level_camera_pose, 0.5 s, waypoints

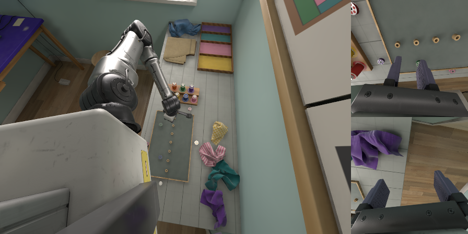R 194 667 -345, 0 100 0, 20 0 -98, 94. L -21 694 267, 1 100 0, -44 1 -90, 34. Head 79 69. Camera 815, 0 93 36, 100 0 0
R549667164500600500520500402094 L495674317501600500456501410034 E500500

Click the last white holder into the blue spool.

R548667164 L486676267500600500417500444034
